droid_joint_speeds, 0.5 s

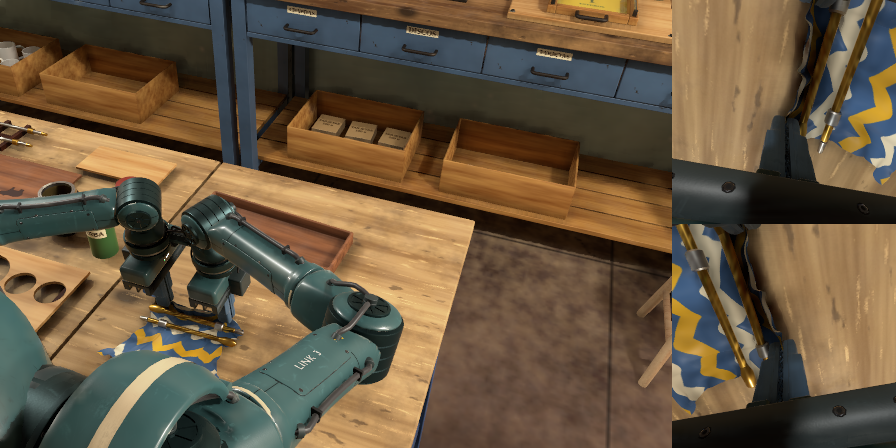R joints 68 16 -84 82 64 -84 -24, 498 -34 23, 11 0 -99, 99 0 11, 2. L joints 60 22 -73 87 57 -91 -30, 494 77 23, 10 0 -100, -100 -1 -10, 2. Torso joints 387. Base. Camera -148 -415 816, 74 23 -63, 33 -94 4

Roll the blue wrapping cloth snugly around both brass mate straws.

[-0.01, 0.11, -0.08, 0.35, -0.30, 0.03, 0.28, 0.97, -0.05, 0.11, -0.06, 0.34, -0.27, 0.04, 0.23, 0.97, 0.000, 0.000, 0.000, 0.000]
